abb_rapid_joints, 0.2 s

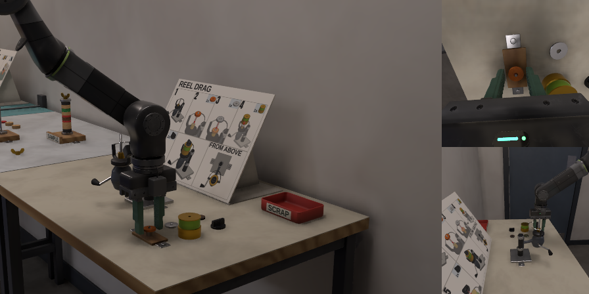R joints -9 53 74 0 53 -100, 634 22 28, 0 0 -100, 95 31 0, 37. Torso joints 488. Camera 364 -1087 469, 35 91 -23, 93 -36 1
MoveAbsJ [-8.7,52.7,74.2,0.0,53.2,-99.6], vmax, fine, tool0;
g_MoveTo 36.6;
Set_torso [488.3];

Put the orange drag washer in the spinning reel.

MoveAbsJ [-8.7,52.7,74.1,0.0,53.4,-99.6], vmax, fine, tool0;
g_MoveTo 32.6;
